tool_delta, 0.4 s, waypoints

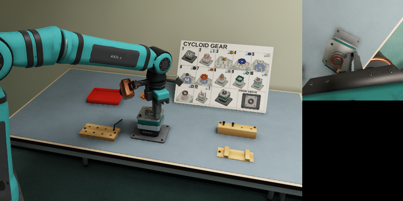R 17 635 1013, 0 100 0, 42 0 -91, 8. Camera 749, 0 49 87, 100 1 0

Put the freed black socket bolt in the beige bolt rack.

R500500464500500548492
